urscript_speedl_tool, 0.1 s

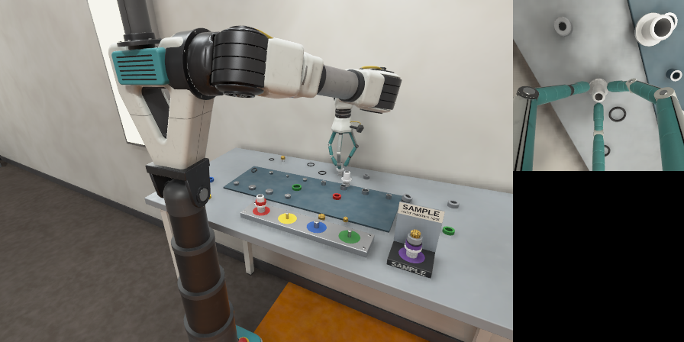R 312 511 1102, 0 100 -1, -99 0 -11, 30, tips 0 -21 200, 18 10 200, -19 11 199. Base. Camera 561, -3 42 91, 100 8 0

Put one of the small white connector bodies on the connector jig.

speedl(in_tool([0.004, 0.000, 0.003, 0.00, 0.00, 0.00]), a=5)
rq_move(211)
set_thumb([0.000, 0.000, 0.000])
set_index([0.000, 0.000, 0.000])
set_middle([0.000, 0.000, 0.000])
set_base([0.000, 0.000, 0.00])
